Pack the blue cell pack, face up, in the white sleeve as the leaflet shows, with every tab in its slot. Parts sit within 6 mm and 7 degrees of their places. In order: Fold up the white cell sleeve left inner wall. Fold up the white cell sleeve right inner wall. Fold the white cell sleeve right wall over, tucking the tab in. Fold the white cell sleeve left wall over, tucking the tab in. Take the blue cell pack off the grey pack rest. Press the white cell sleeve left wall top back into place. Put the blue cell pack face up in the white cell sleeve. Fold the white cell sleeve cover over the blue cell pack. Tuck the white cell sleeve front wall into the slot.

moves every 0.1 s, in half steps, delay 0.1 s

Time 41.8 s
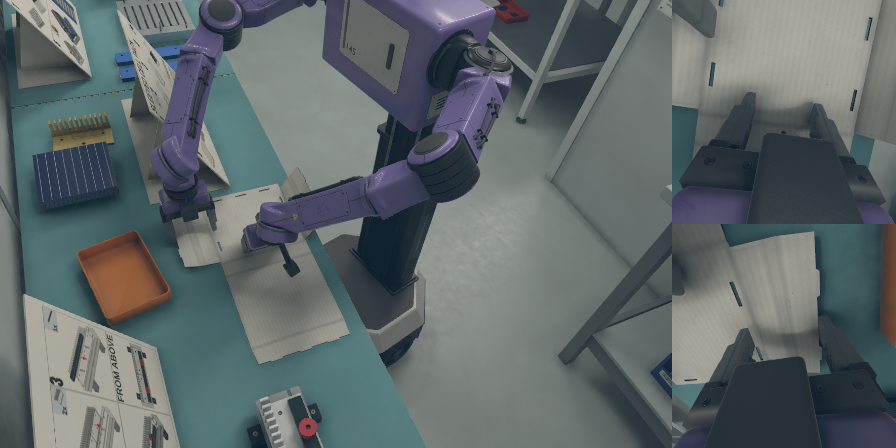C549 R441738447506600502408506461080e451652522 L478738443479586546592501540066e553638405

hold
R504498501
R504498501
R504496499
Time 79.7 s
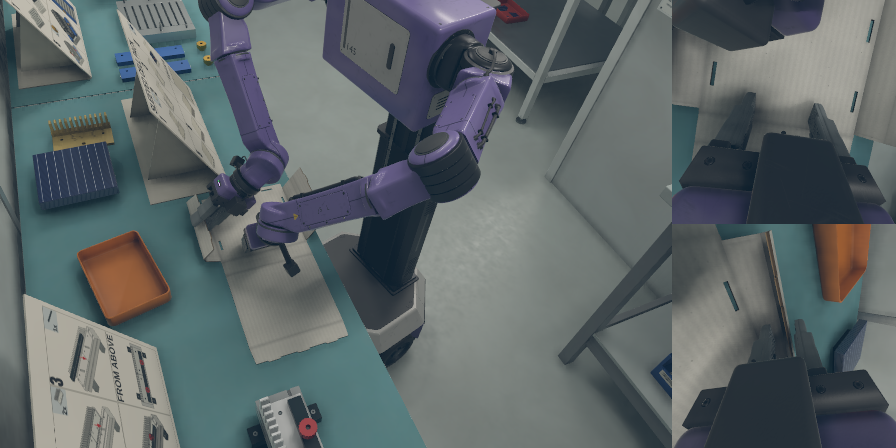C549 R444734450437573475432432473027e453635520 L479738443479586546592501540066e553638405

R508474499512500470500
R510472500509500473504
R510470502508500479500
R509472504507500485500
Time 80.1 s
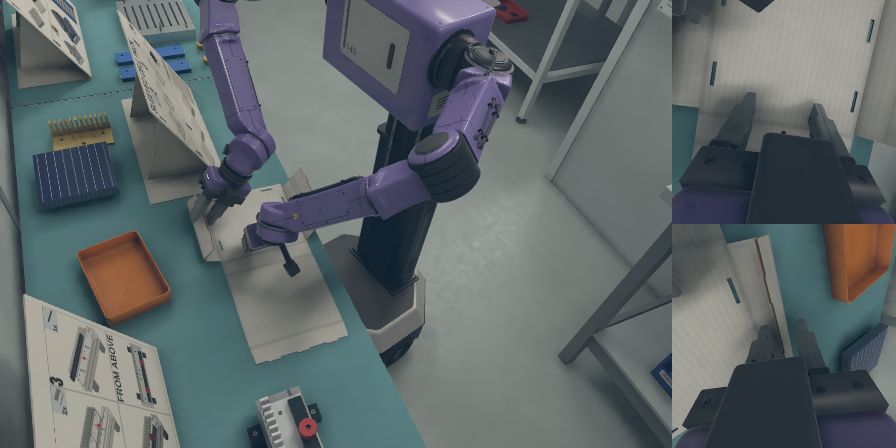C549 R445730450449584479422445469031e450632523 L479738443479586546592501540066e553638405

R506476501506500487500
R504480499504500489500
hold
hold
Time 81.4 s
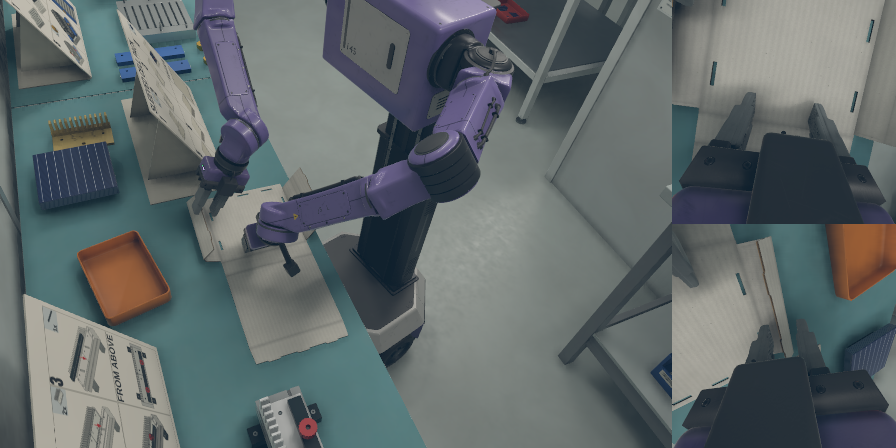C549 R447725451458589482417455467031e448628526 L479738443479586546592501540066e553638405

hold
R496502497503500494504e493512507
R494504497504500489507e490516508
R493506495507500481500
R493510495508500477505
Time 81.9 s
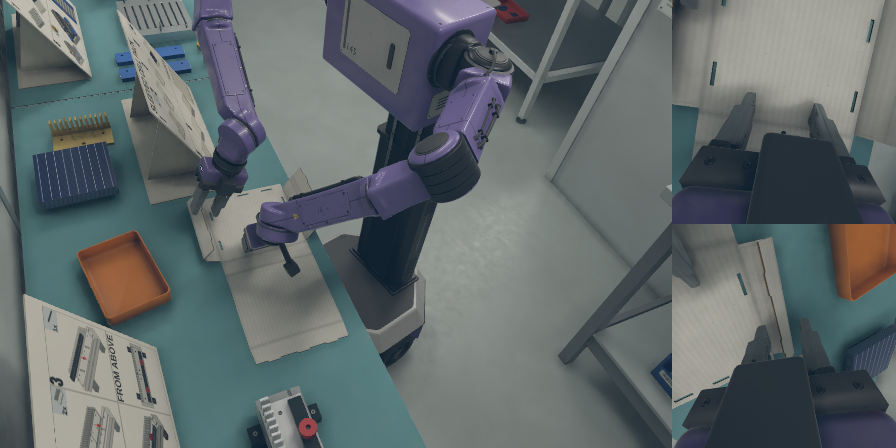C549 R447725451461591484416458466038e447629527 L479738443479586546592501540066e553638405

R495512493511500474500
R495516493512500470505
R495518495512500466500
R495520495512500466500
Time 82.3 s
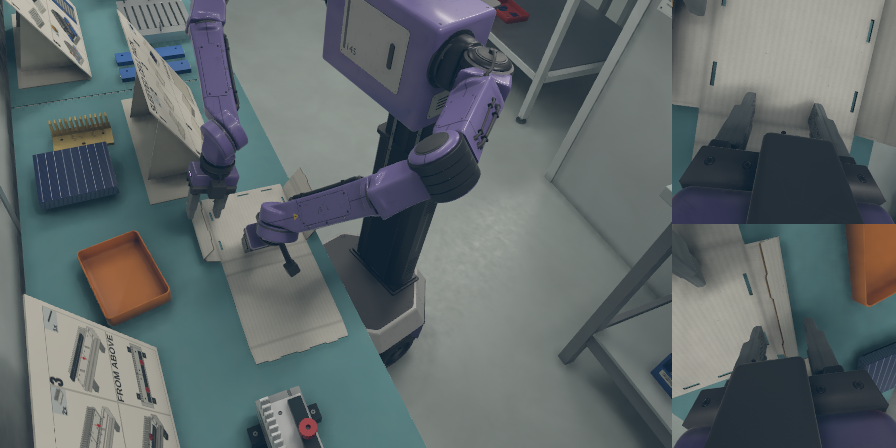C549 R447727450479597491410477464048e446635528 L479738443479586546592501540066e553638405

R497522495512498466500
R499526496514498466500
R498530498512500468500
R498534500511500472503
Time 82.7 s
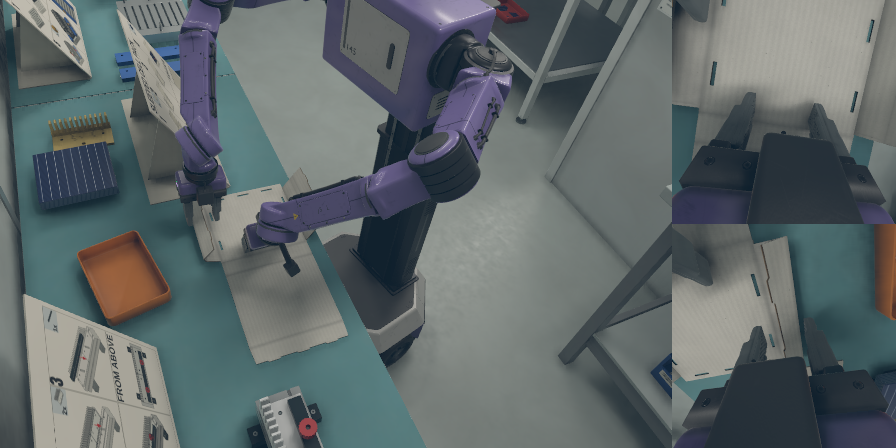C549 R447731450499600499407499462048e447642527 L479738443479586546592501540066e553638405

R498536498511500475500
R498536498508500479500
R496532497507500483500
R498528498505500485500
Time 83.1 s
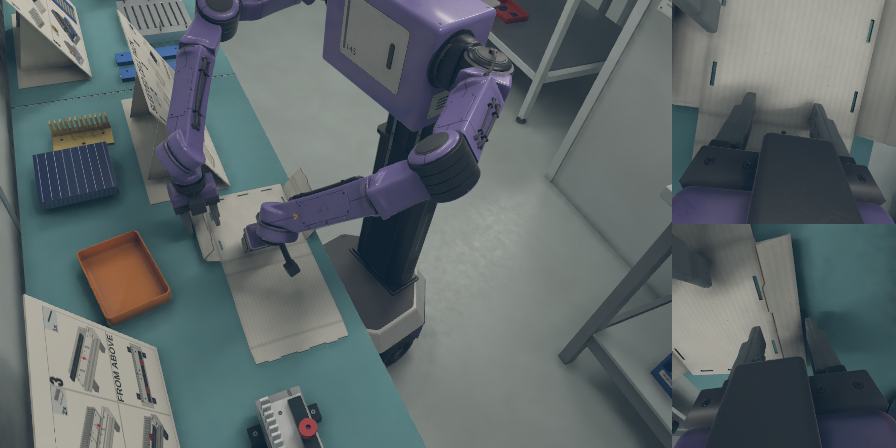C549 R447736450511599504408512463051e449648524 L479738443479586546592501540066e553638405

R502520500504500491500
R506512501
R506504501
R506502501
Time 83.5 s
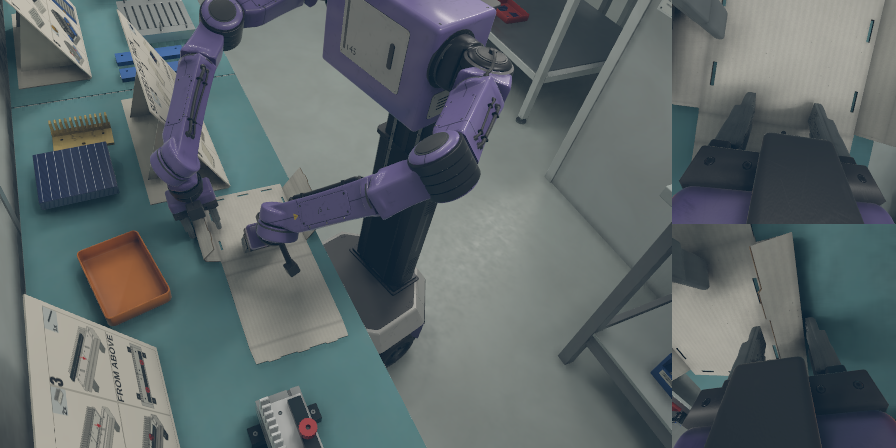C549 R448739450517598506409518463051e451652523 L479738443479586546592501540066e553638405

R504498501e494498509
R506494501e492498509
R508490501
R508488503
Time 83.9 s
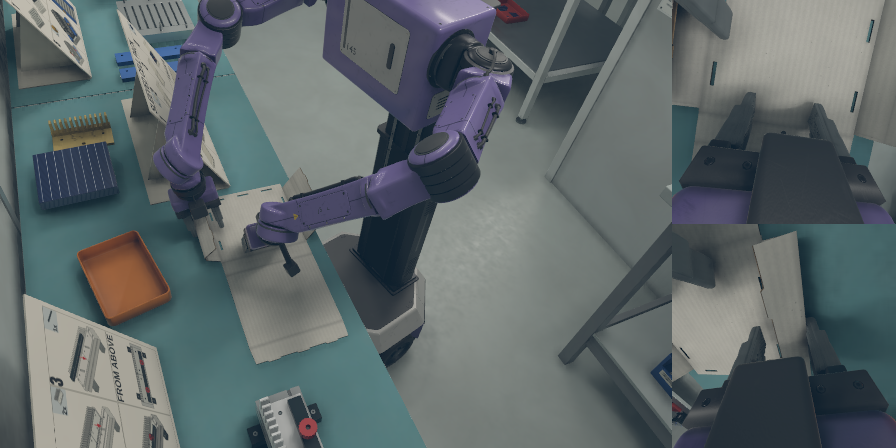C549 R449738451516598506409517463051e450652524 L479738443479586546592501540066e553638405

R509488504
R513488504
R517490505
R519492507
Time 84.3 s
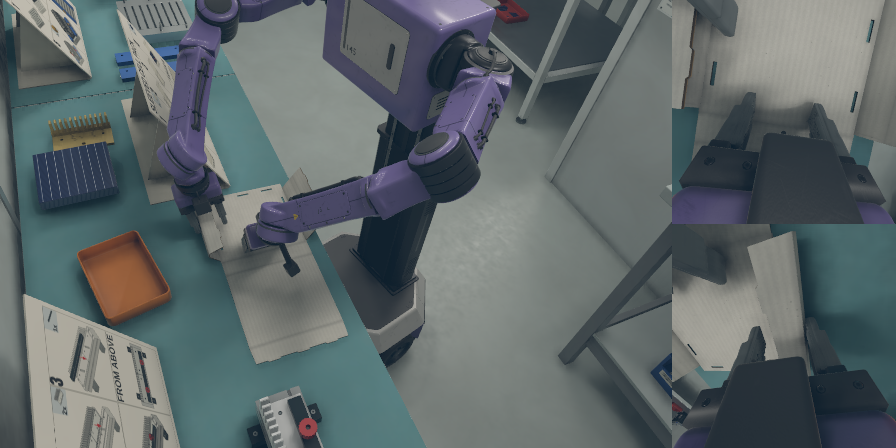C549 R451735451516599506409517463051e448650525 L479738443479586546592501540066e553638405

R521496508
R521500508
R519502506
R516502503
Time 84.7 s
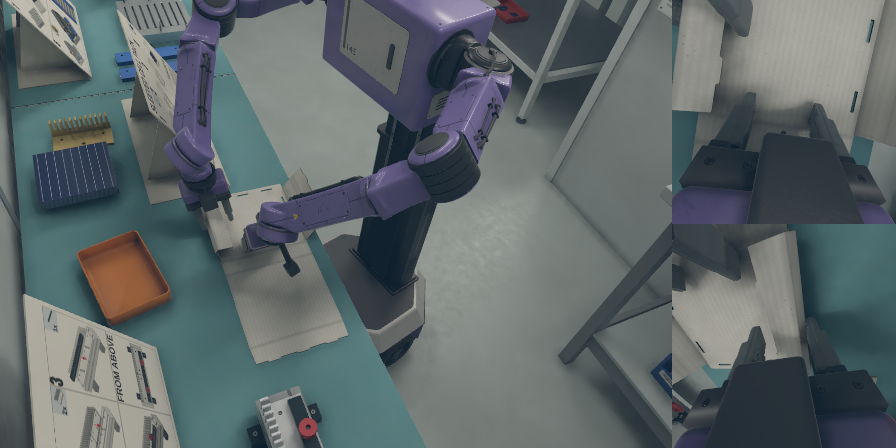C549 R454734453516599506409517463051e447647527 L479738443479586546592501540066e553638405

R510502502
hold
L498514500
hold
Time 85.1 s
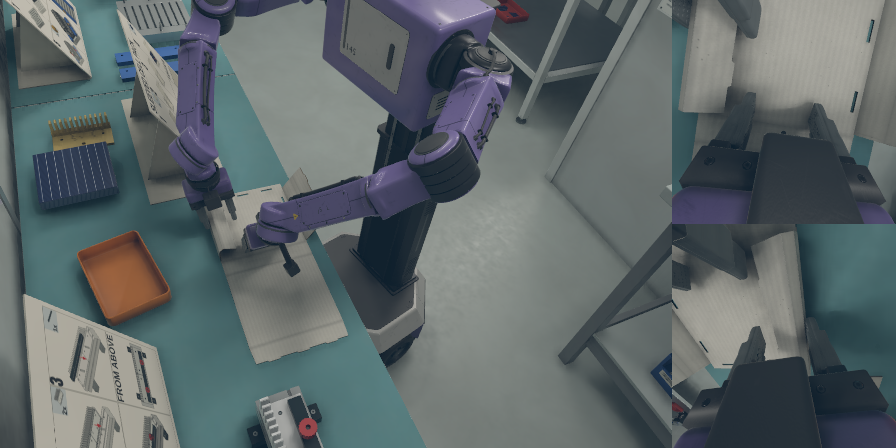C549 R456734453516599506409517463051e447647527 L479738443479586546592501540066e553638405

hold
R498504498500500498496
R495504495500500498492
R493504495500500498493
R491502494500500498492
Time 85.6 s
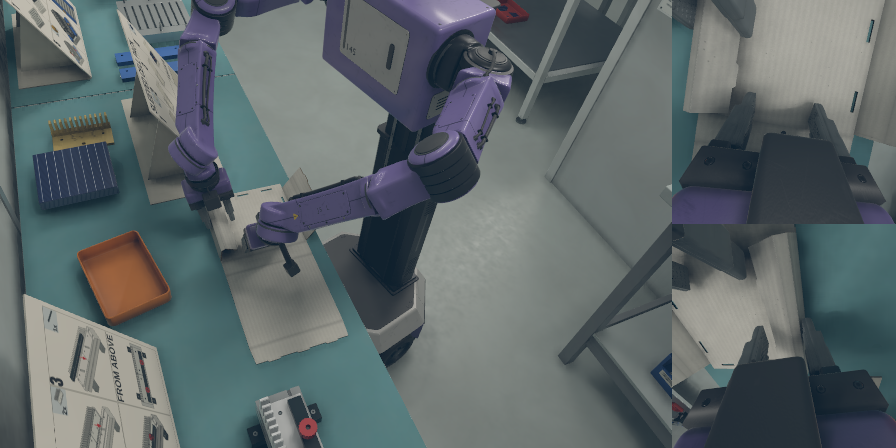C549 R455734453516599506409517463044e447647527 L479738443479586546592501540066e553638405

R493502495500500498494
R493502495
hold
hold
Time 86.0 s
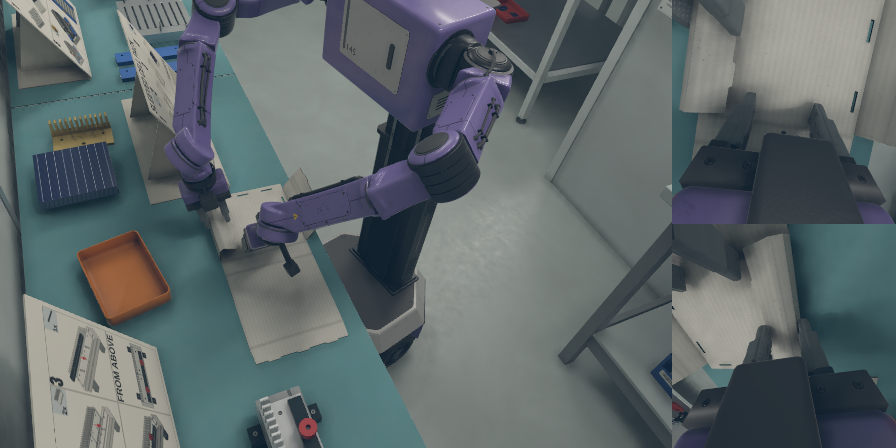C549 R454734453516598506409517463035e447647526 L479738443479586546592501540066e553638405

hold
R500502498500500500496
hold
hold
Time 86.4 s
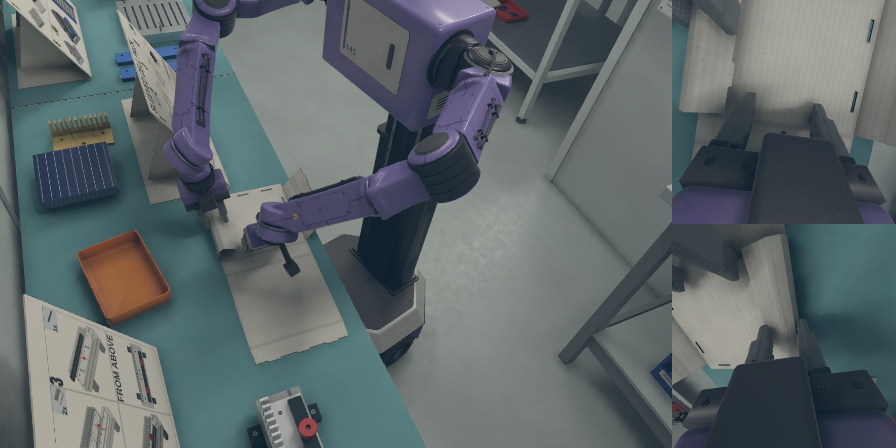C549 R454734453516599506409517463032e447647526 L479738443479586546592501540066e553638405

R500504498500500498497
R498508498500500500495
R498512498
R498514498500498502500
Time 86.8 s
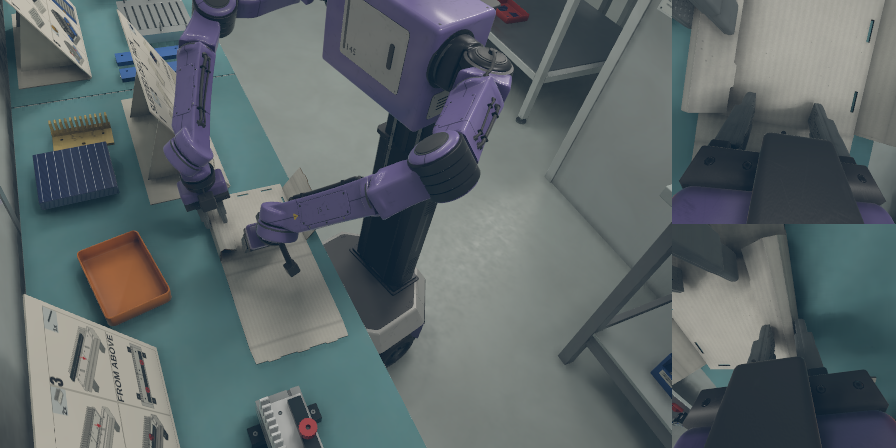C549 R453734452516599506408517463027e447647526 L479738443479586546592501540066e553638405

R498516498
R498514498500500502496
R498514498
R500514498500500502500
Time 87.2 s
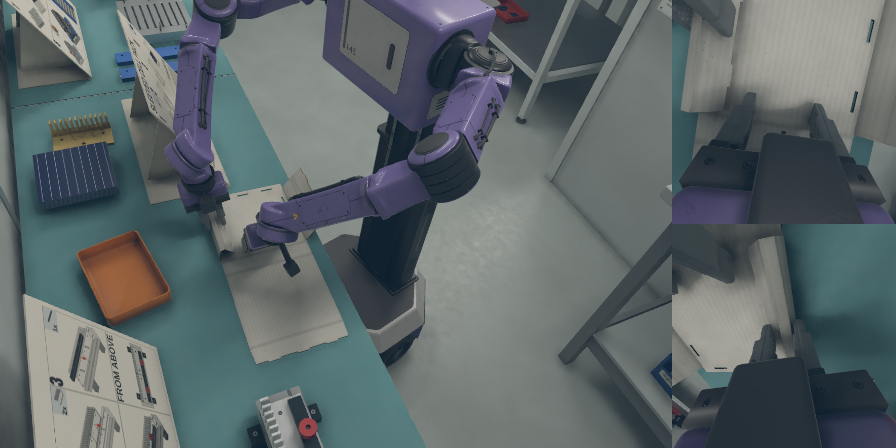C549 R453736452514599505408515463024e447648526 L479738443479586546592501540066e553638405

R498514498500500502500
R498512498499500504496e499508504
R498510498499500504500
R500510500499500504497
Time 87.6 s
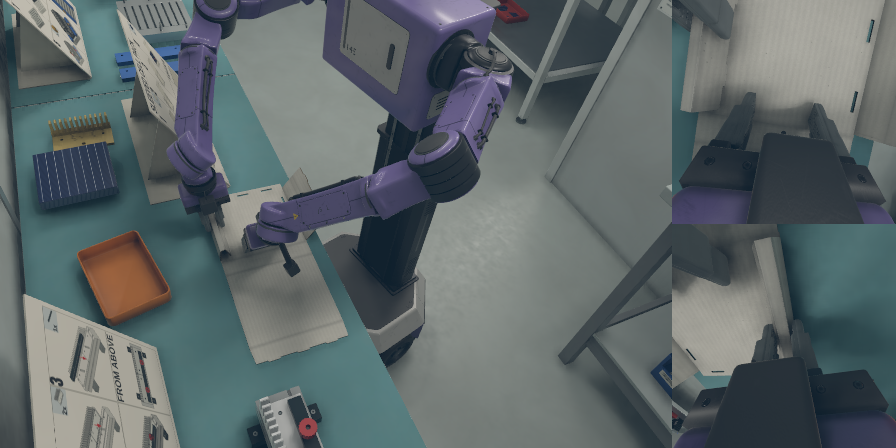C549 R453737452512599504408513463021e448648526 L479738443479586546592501540066e553638405

hold
R500510500
hold
hold
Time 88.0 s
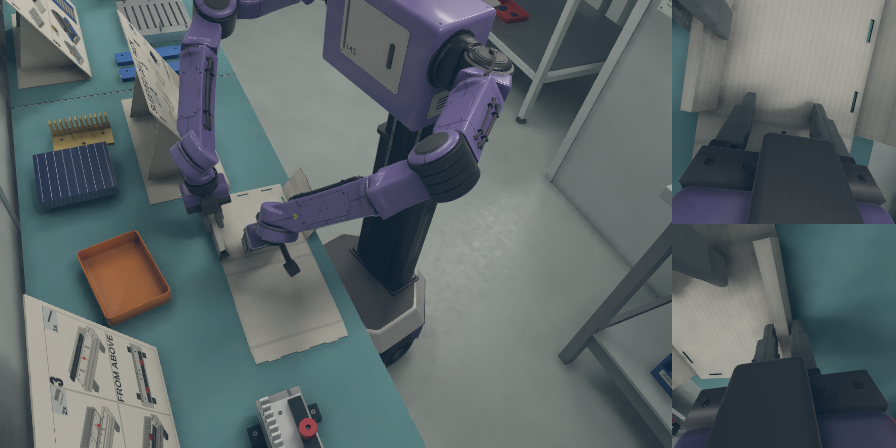C549 R452737452509599503408510463019e447648526 L479738443479586546592501540066e553638405

hold
hold
R498502498500500500500
hold
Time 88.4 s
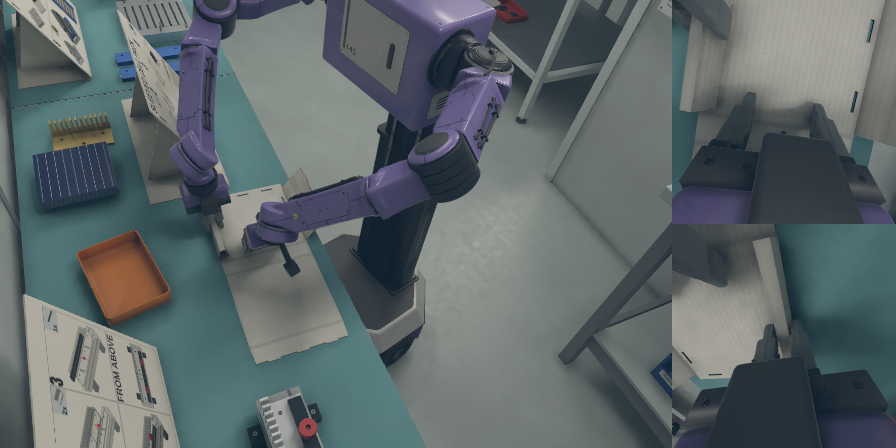C549 R452737452510599503408510463019e447648526 L479738443479586546592501540066e553638405

hold
hold
hold
R498504498500500502500
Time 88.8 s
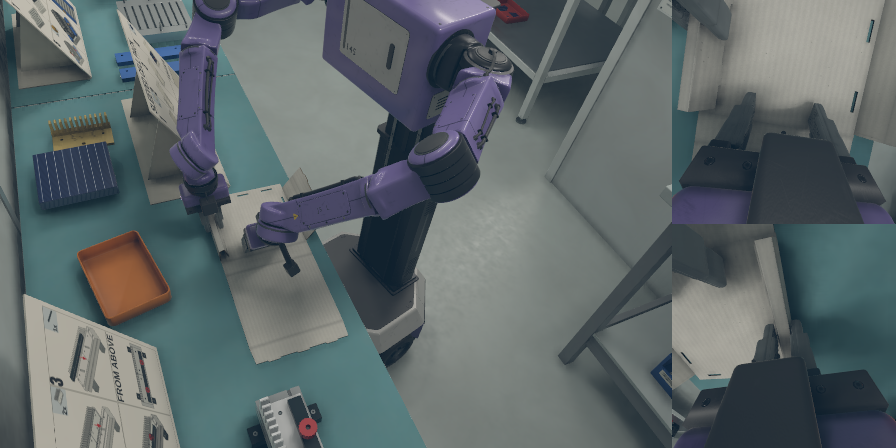C549 R452737452509600503408510463019e447648526 L479738443479586546592501540066e553638405

R498506498499500504497
R500508498499500506500
R500508498497498506500
R500510498497498506500
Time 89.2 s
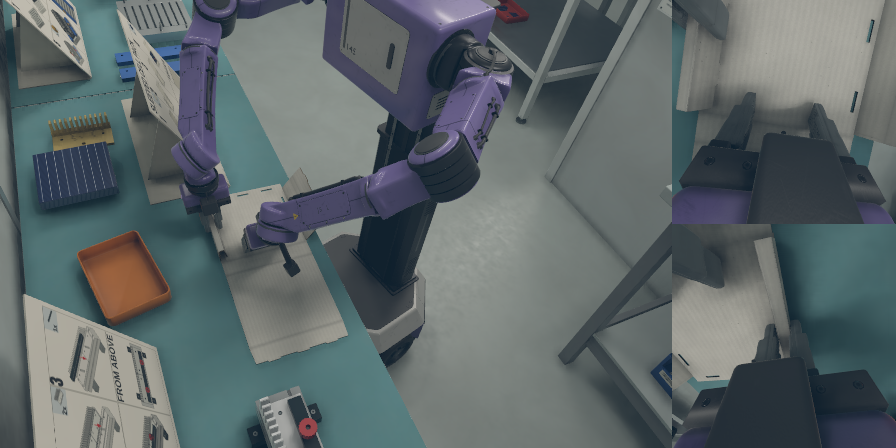C549 R452737452507600503407507463017e447648526 L479738443479586546592501540066e553638405

R498510498497500506496
R498510498499500506500
R500510498499500506500
R500510498
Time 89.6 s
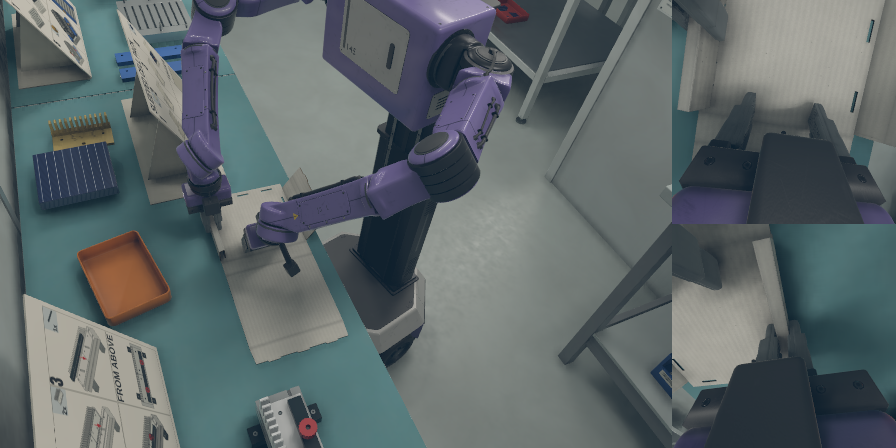C549 R451738451502600500407502463014e447646526 L479738443479586546592501540066e553638405

R500512498500500502500
hold
R500510500 L500516500
hold
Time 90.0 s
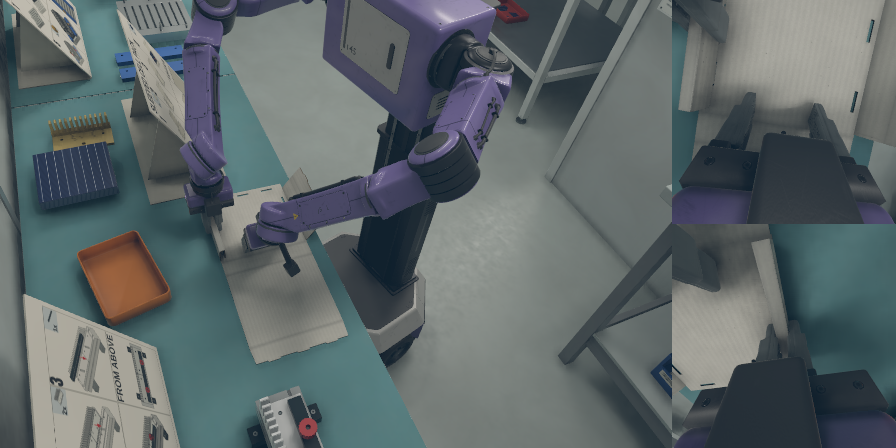C549 R452739451500600500407500463014e447646526 L479738443479586546592501540066e553638405

R498510500
hold
hold
hold
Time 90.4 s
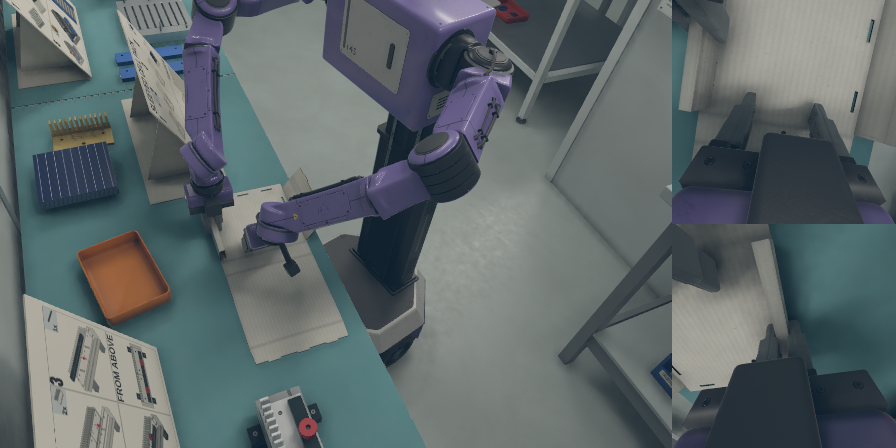C549 R452739451500600500407500463014e447647526 L479738443479586546592501540066e553638405

hold
hold
R498510500
R498512500
R498514500
hold
R498516500
R498518500
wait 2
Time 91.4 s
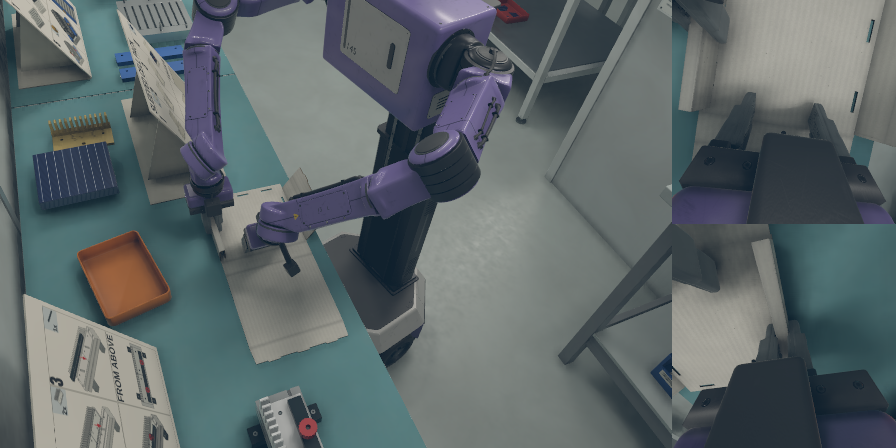C549 R451739451500600500407500463014e447647526 L479738443479586546592501540066e553638405

hold
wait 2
R498512500
R498504500500500500512
R498500500
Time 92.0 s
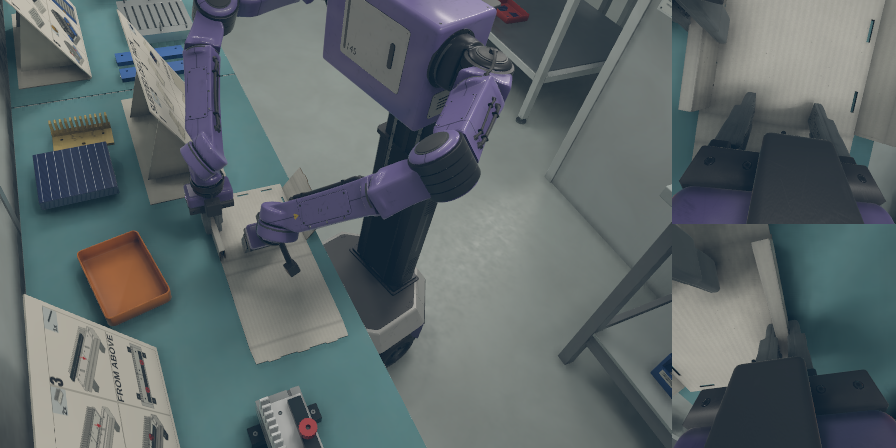C549 R452739451500600500407500463026e447647526 L479738443479586546592501540066e553638405

R498494498500500500508
R498486498
R496480497
hold
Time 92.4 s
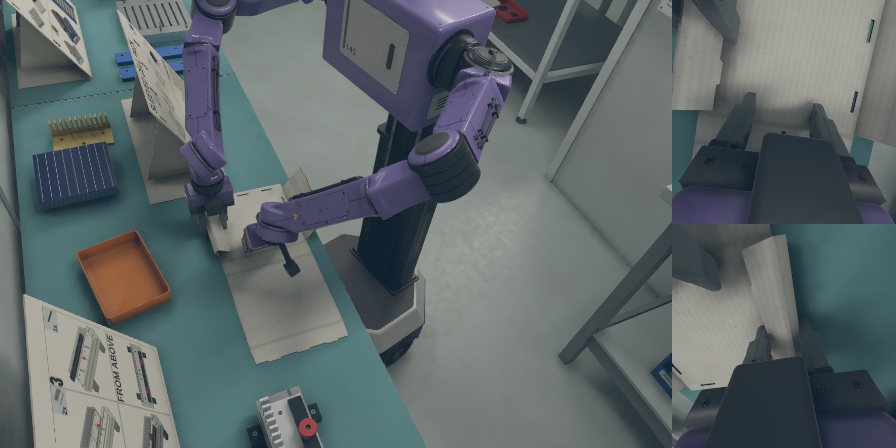C549 R452738451500600500407500463035e447645526 L479738443479586546592501540066e553638405

R496490497
L500516500
hold
hold
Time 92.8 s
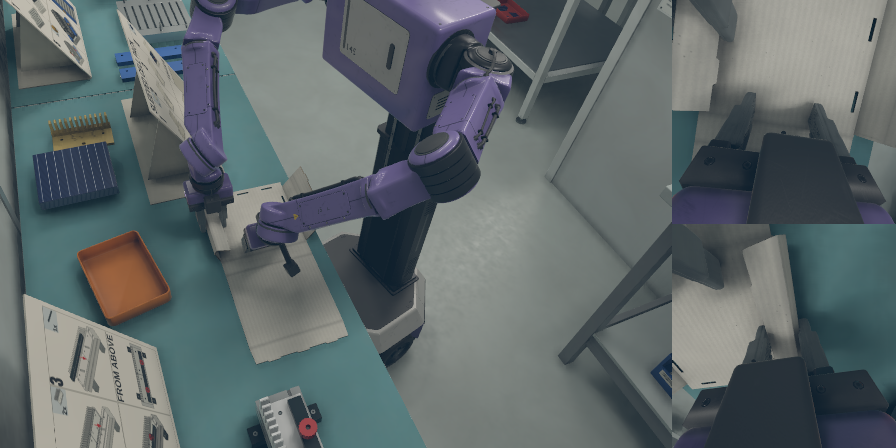C549 R452736451500600500407500463035e447644526 L479738443479586546592501540066e553638405

R500498500503500496505
R504496501503500492510
R509496504504500489500
R513496504505500485505
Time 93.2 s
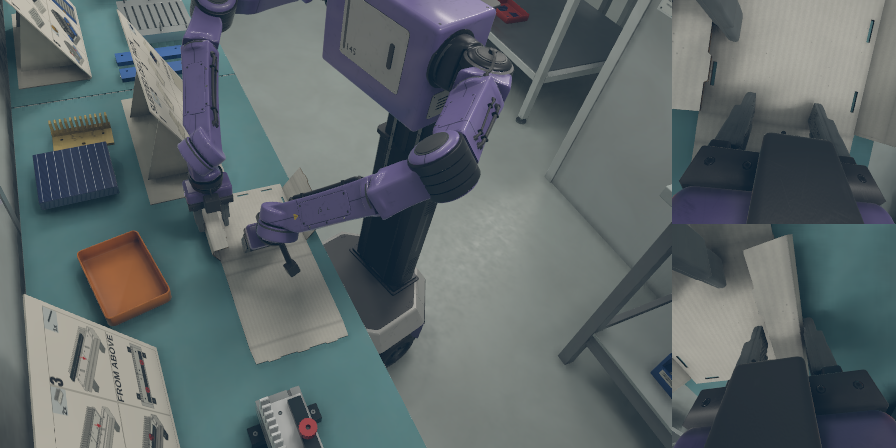C549 R452736451503600501407503463046e447644526 L479738443479586546592501540066e553638405

R517496505507500483500e499516504
R517496505507500483500
R515498505507500485500
R511498504504500487500
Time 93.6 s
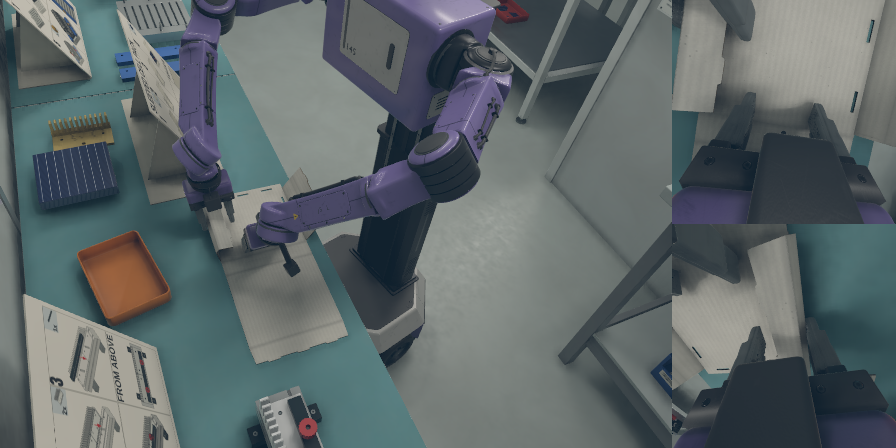C549 R455734453513599505408514463051e447647527 L479738443479586546592501540066e553638405

hold
hold
hold
hold
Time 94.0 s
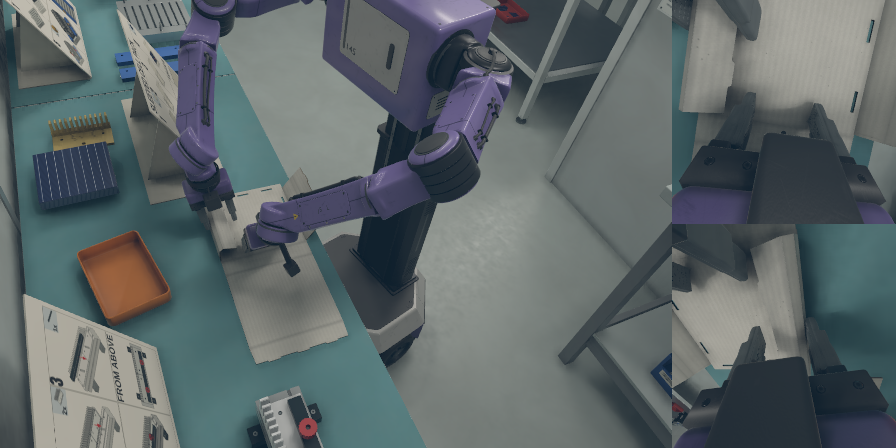C549 R456734453516599506409517463051e447647527 L479738443479586546592501540066e553638405

R496500497502500498496
R492500497502500498492
R491500494
R491500494500500500492
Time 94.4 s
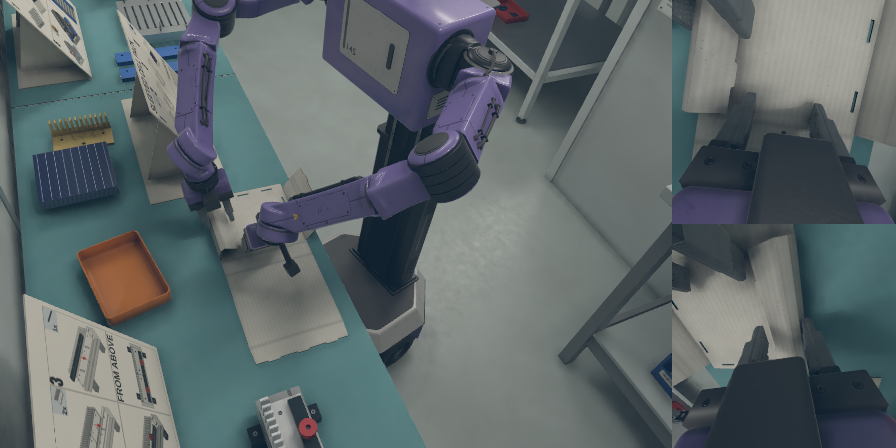C549 R455734453516598506409518463043e447648527 L479738443479586546592501540066e553638405

R491500494
R492500497
R494502497
hold
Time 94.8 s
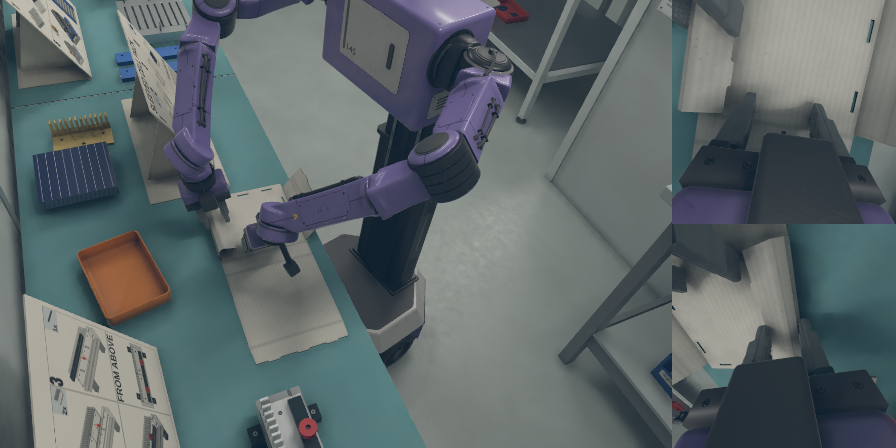C549 R454734452516598506409517463036e447648526 L479738443479586546592501540066e553638405

hold
R498502498500500500495
hold
hold
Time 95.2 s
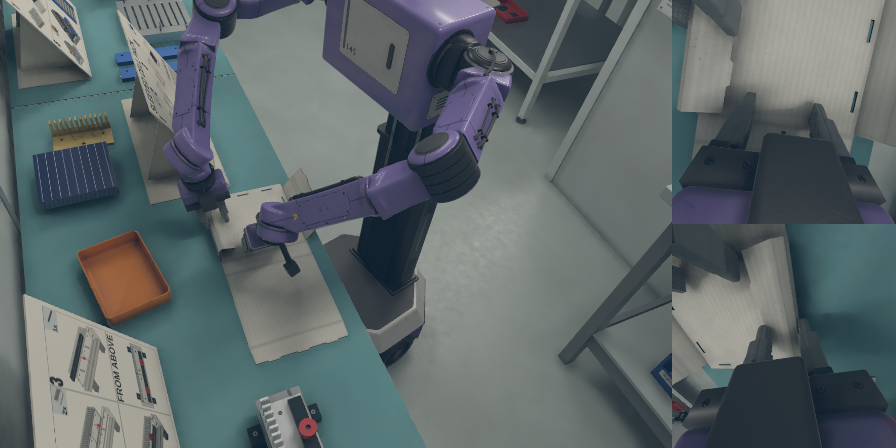C549 R454734452516599506409517463031e447648526 L479738443479586546592501540066e553638405

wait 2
R498504498
R498508498500500500496
R498512498
R498514498500500502500
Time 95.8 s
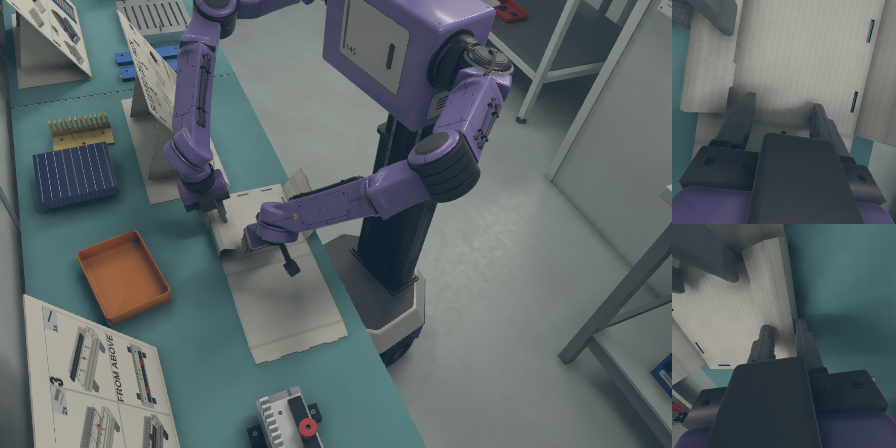C549 R453734452516599506408517463028e448648526 L479738443479586546592501540066e553638405

R498516498
R496514499500500502496
R496514499500500502500
R496514499500500502497
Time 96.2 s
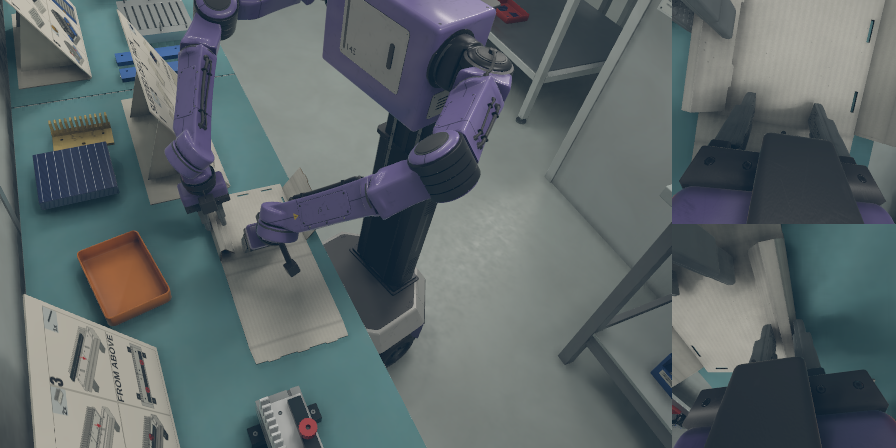C549 R453736452514599505408515463024e448648526 L479738443479586546592501540066e553638405

R496514499499500504500
R498512500499500504497
R496512497499500504500
R498512498499500504500
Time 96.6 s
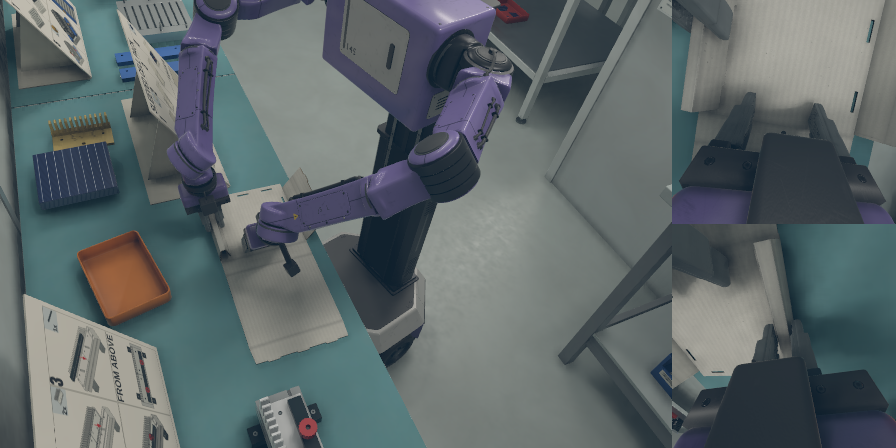C549 R453737452512599504408512463020e448648526 L479738443479586546592501540066e553638405

R498512498497500506500
R498510500497500508496
R496510497497500508500
R498508500499500506500
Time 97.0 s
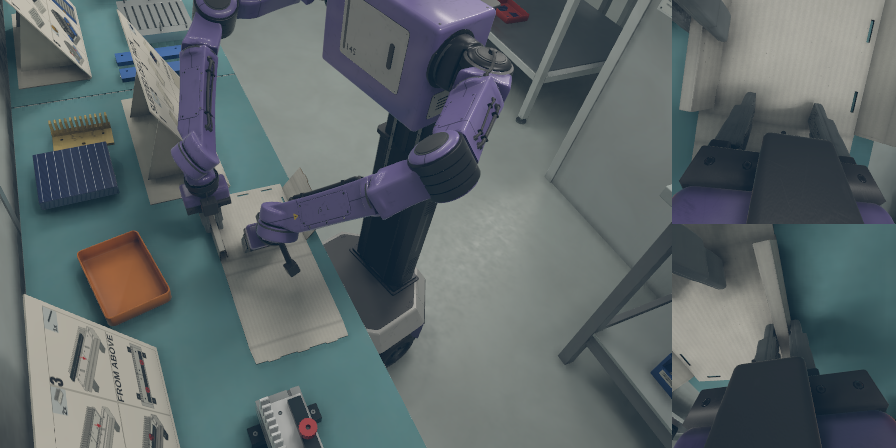C549 R452738451508600502407508463017e448648526 L479738443479586546592501540066e553638405

R498508500499500506500
R498508500499500508496
R498510500497500508500
R500510500497500508500
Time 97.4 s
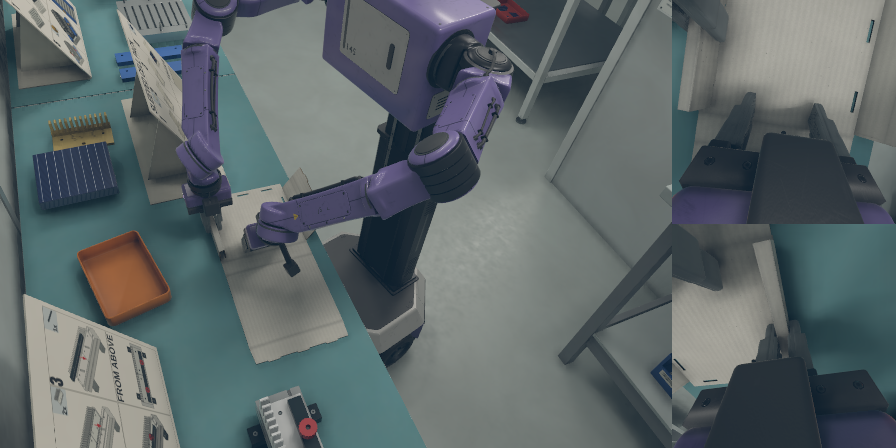C549 R452738451503600501407503463014e447646526 L479738443479586546592501540066e553638405

R498512500497500508500
R498514500496500509500
R500512500495500515500e497498504
R500510500492500521500e498488502
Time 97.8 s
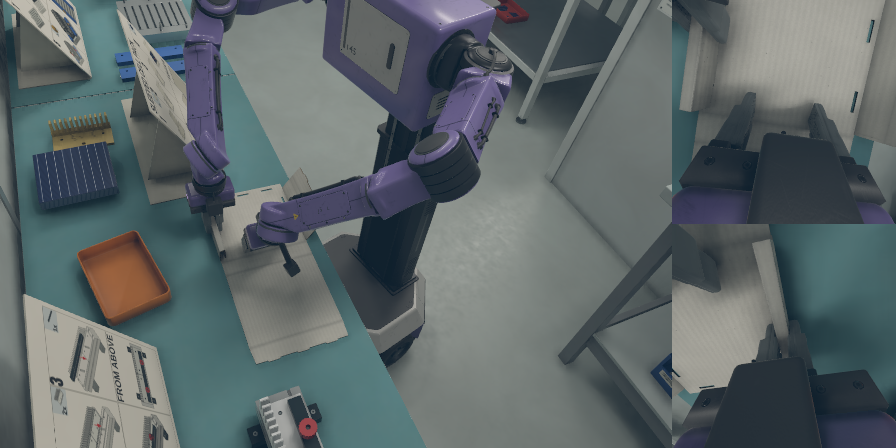C549 R452739451497600498407497463014e447645526 L479738443479586546592501540066e553638405

R500508500491500527500
R502508500489500528500
R502508500488500530500
R502506500488500530500
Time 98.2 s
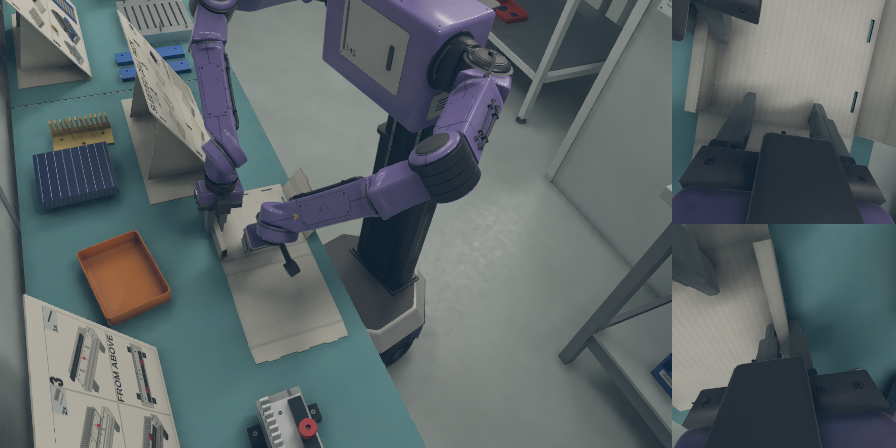C549 R452739451482598492409480464014e447642526 L479738443479586546592501540066e554638405

R502506500491500527500
R502504500492500521500
hold
R502504500
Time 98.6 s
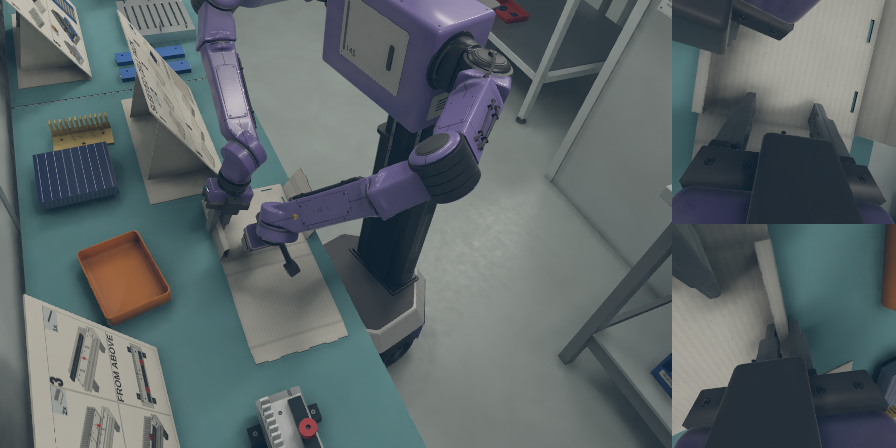C549 R452739451467593486413464466014e450637523 L479738443479586546592501540066e554638405

hold
hold
hold
hold
R500504500
hold
hold
R498504500
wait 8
R496504497502500500496
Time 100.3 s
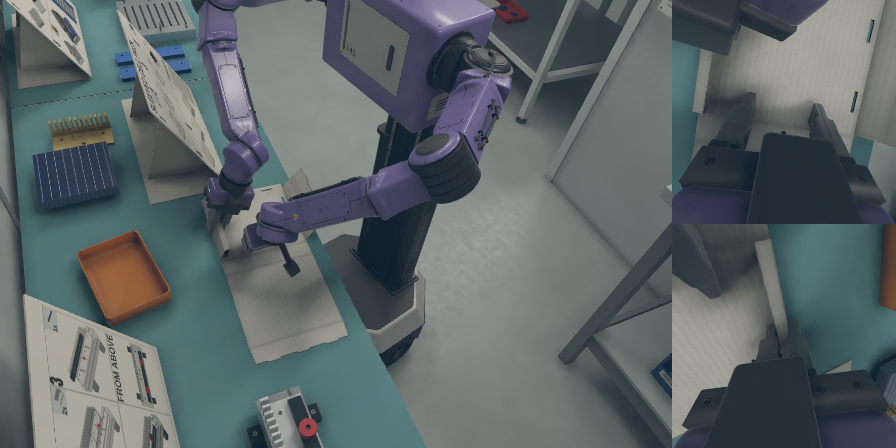C549 R452739451466593485414463466014e450637522 L479738443479586546592501540066e554638405

hold
hold
hold
hold
R494504497
